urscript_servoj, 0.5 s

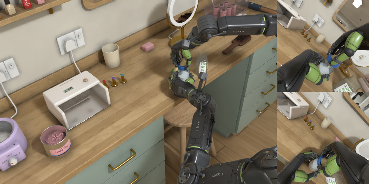R joints 91 22 -86 77 -116 72 -129, 622 -69 114, -3 -1 -100, 99 12 -4, 34, tips 14 20 124, 21 64 125, 5 73 125, -12 70 121, -28 66 109. L joints 40 9 -57 87 -26 -45 146, 618 -78 59, 57 -79 -21, -81 -59 0, 43, tips 17 -16 125, 21 -74 126, 4 -74 126, -12 -72 121, -28 -67 109. Torso joints 321. Camera -47 652 820, 61 -45 -65, -64 -76 -8
servoj([1.5967, 0.3915, -1.4971, 1.3482, -2.0314, 1.2529, -2.2527]) # right
rq_move(165) # right
set_thumb([0.014, 0.020, 0.124]) # right
set_index([0.021, 0.064, 0.125]) # right
set_middle([0.005, 0.073, 0.125]) # right
set_ring([-0.012, 0.070, 0.121]) # right
set_little([-0.028, 0.066, 0.109]) # right
servoj([0.6939, 0.1643, -1.0025, 1.5194, -0.4540, -0.7911, 2.5516]) # left
rq_move(141) # left
set_thumb([0.017, -0.016, 0.125]) # left
set_index([0.021, -0.074, 0.126]) # left
set_middle([0.004, -0.074, 0.126]) # left
set_ring([-0.012, -0.072, 0.121]) # left
set_little([-0.028, -0.067, 0.109]) # left
set_torso([0.321])

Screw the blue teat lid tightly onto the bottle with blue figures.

servoj([1.6264, 0.1457, -1.5691, 1.0965, -2.1575, 1.6497, -1.5336]) # right
rq_move(204) # right
set_thumb([0.016, 0.056, 0.112]) # right
set_index([0.020, 0.049, 0.119]) # right
set_middle([0.005, 0.060, 0.122]) # right
set_ring([-0.011, 0.064, 0.119]) # right
set_little([-0.028, 0.067, 0.109]) # right
servoj([0.6940, 0.1632, -1.0015, 1.5181, -0.4543, -0.7915, 2.5528]) # left
rq_move(179) # left
set_thumb([0.018, -0.057, 0.112]) # left
set_index([0.020, -0.048, 0.119]) # left
set_middle([0.004, -0.059, 0.122]) # left
set_ring([-0.013, -0.069, 0.121]) # left
